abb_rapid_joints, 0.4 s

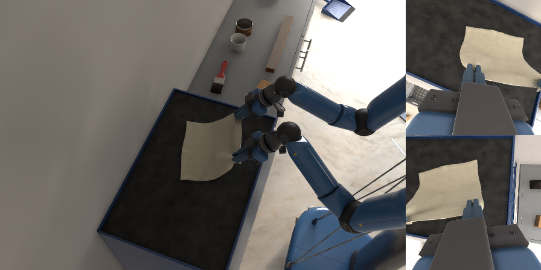R joints -8 12 105 6 -78 -8, 626 -122 1076, 62 18 -77, 27 -96 0, 3. L joints -29 11 107 -27 -87 39, 575 59 1078, 63 17 -76, 27 -96 1, 7. Torso joints 815. Camera 456 708 2212, 19 -51 -84, -94 -35 0
T_ROB_R: MoveAbsJ [-7.5,12.4,105.3,5.6,-78.2,-7.5], vmax, fine, tool0;
T_ROB_R: g_MoveTo 3.4;
T_ROB_L: MoveAbsJ [-28.9,11.2,106.9,-27.3,-86.7,38.7], vmax, fine, tool0;
T_ROB_L: g_MoveTo 7.3;
Set_torso [814.9];

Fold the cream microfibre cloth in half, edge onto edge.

T_ROB_R: MoveAbsJ [-7.5,18.9,115.2,5.4,-94.6,-6.0], vmax, fine, tool0;
T_ROB_R: g_MoveTo 0.0;
T_ROB_L: MoveAbsJ [-30.0,17.2,116.7,-29.3,-100.1,31.4], vmax, fine, tool0;
T_ROB_L: g_MoveTo 5.6;
